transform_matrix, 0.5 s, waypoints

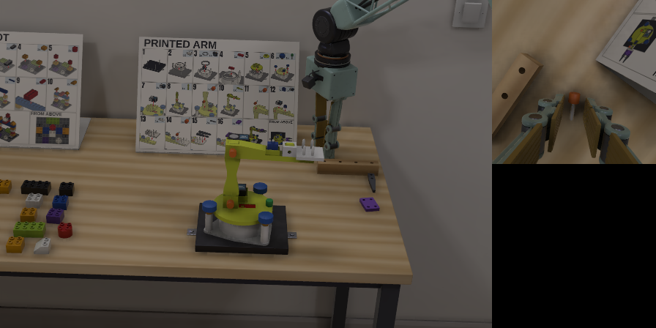R 610 -747 826, 0 0 -100, 47 -88 0, 30. Base. Camera 836 1162 1813, -1 -88 -48, -100 -1 4
matrix: 0.881 0.473 -0.001 0.610 0.473 -0.881 0.003 -0.747 0.001 -0.003 -1.000 0.826; gripper: 0.030
base: 0.000 0.000 0.000

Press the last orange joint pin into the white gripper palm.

matrix: 0.881 0.473 0.001 0.611 0.473 -0.881 0.001 -0.747 0.001 -0.001 -1.000 0.840
